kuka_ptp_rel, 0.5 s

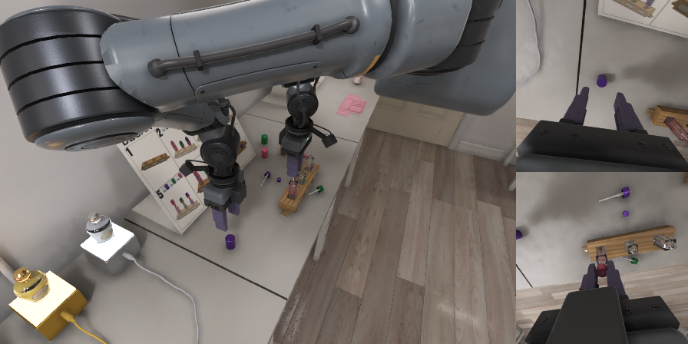R joints 88 -5 -120 115 -63 -14 -153, 243 24 933, 0 0 -100, 0 -100 0, 20. L joints 86 50 -124 122 -58 -21 -23, 323 246 913, 0 0 -100, 1 -100 0, 46. Torso joints 616. Camera 46 624 1440, 35 -68 -64, -89 -46 0

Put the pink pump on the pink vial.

R: PTP_REL {A1 -2.32, A2 -0.55, A3 -2.28, A4 -2.61, A5 1.77, A6 -1.66, A7 -2.00}
R: GRIP(14.8)
